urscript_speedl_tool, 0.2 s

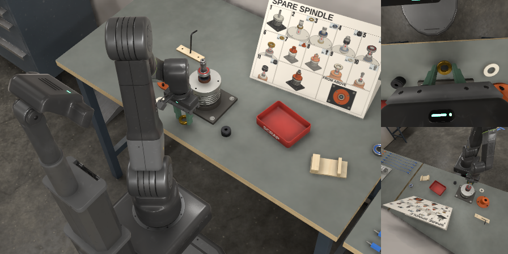R -135 1321 1087, 0 100 -1, -79 0 61, 37. Base. Camera 1349, -7 78 62, 100 9 0

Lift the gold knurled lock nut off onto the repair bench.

speedl(in_tool([-0.003, -0.004, 0.050, 0.01, 0.00, 0.08]), a=5)
rq_move(192)
set_base([0.000, 0.000, 0.00])
